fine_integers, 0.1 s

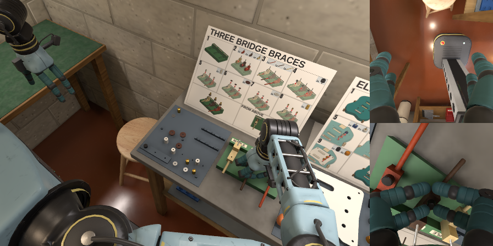R 464 -386 890, 0 0 -100, -59 81 0, 1, tips 19 -8 109, 19 8 109, -19 10 109, -19 -10 109. L 318 250 1047, 0 0 -100, 0 -100 0, 112, tips 19 66 131, 19 -66 131, -19 -66 131, -19 66 131. Base. Camera 93 -344 1553, 51 29 -81, 52 -86 2
46373,-38642,89021,9700,-29847,-22,51,1860,-832,10935,1857,839,10919,-1857,994,10940,-1857,-1016,10932,31826,24957,104725,31409,1,-27,11170,1856,6611,13104,1857,-6613,13101,-1857,-6612,13102,-1857,6614,13101,0,0,0

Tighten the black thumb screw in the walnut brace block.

46451,-38761,88957,10756,-29471,43,0,1861,-534,10939,1857,535,10924,-1857,895,10902,-1857,-792,10891,31827,24971,104710,31408,1,-15,11170,1856,6611,13104,1857,-6614,13101,-1857,-6614,13101,-1857,6613,13101,5,-8,-2
